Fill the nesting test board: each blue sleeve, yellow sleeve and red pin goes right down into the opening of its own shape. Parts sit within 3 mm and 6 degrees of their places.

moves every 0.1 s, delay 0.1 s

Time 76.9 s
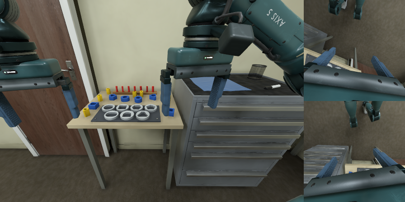C528 R521538306500600500403500477110e588517308 L439543304500600500403500475110e385522265 E485528

hold
R500498500 L500498500
R500493500e500493500 L500493500e500493500
R500485500e500485500 L500485500e500485500
R500478500e500479500 L500478500e500479500
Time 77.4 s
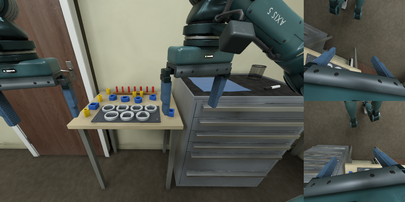C528 R521537306500600500403500477110e588518308 L438543304500600500403500475110e385523265 E485528

R500474500e499477500 L500474500e501477500
R500476500e499477500 L500476500e501477500
R500478500e500478500 L500478500e500478500
R500478500e500478500 L500478500e500478500
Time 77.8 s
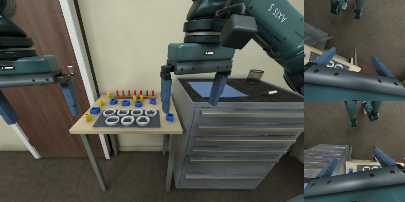C528 R521536306500600500403500476110e588518308 L438541304500600500403500475110e385522265 E485528

R500478500e500478500 L500478500e500478500
R500479500e500479500 L500479500e500479500
R500480500e500480500 L500480500e500480500
R500481500e500480500 L500480500e500480500
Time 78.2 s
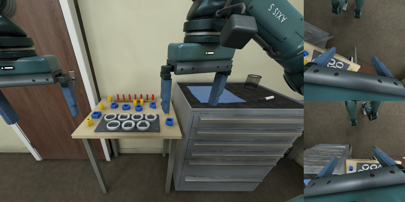C528 R521536306500600500403500477110e588518308 L438541304500600500403500475110e385522265 E485528

R500480500e500480500 L500480500e500480500
R500482500e501481500 L500482500e499481500
R500487500e502484500 L500488500e498484500
hold
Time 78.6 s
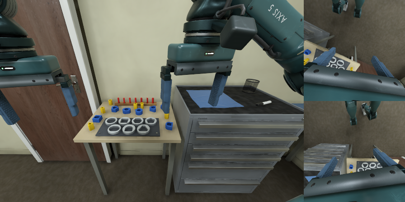C528 R521537306500600500403500477110e588518308 L438542304500600500403500475110e385522265 E485528

L500500500
hold
hold
hold
hold
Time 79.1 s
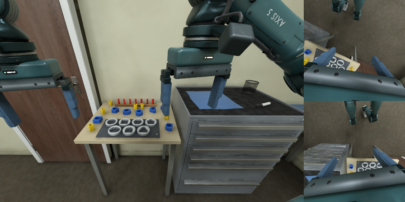C528 R521538306500600500403500477110e588517308 L438543304500600500403500475110e385522265 E485528

B505501498
B514503495
B524506492
B533508489
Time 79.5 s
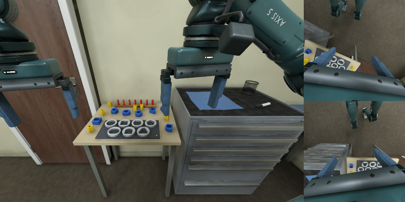C528 R521538306500600501403500477110e589517308 L438543304500600500403500475110e385522264 E485528

B541510486
B548512483
B554513481
B559514479
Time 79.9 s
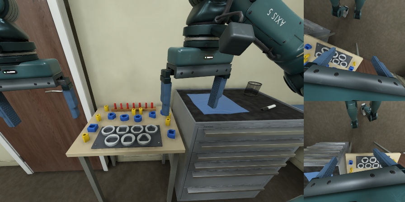C528 R521538306500600500403500477110e589517306 L438543304500600500403500475110e386522261 E485528

B564515477
B566515476
B568516476
B568516476
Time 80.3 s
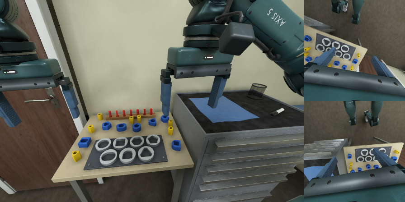C528 R521538306500600500403500477110e590517306 L438543304500600500403500475110e386522260 E485528

B567516477
B565515477
B562514478
B557513480
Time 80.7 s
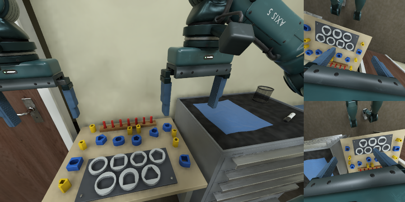C528 R521538306500600500403500477110e589517306 L438543304500600500403500475110e386522260 E485528

B550512483
B542510485
B535508487
B527507490
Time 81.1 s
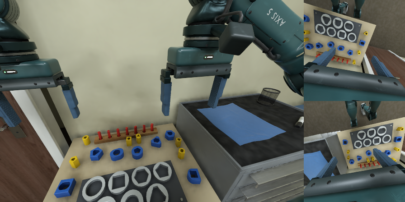C528 R521538306500600500403500477110e589517307 L438543304500600500403500475110e386522262 E485528

B518505494
B509502497
hold
hold
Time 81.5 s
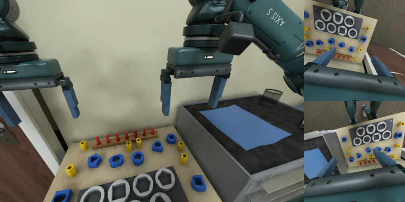C528 R521538306500600500403500477110e589517308 L439543304500600500403500475110e385522264 E485528

hold
hold
hold
hold
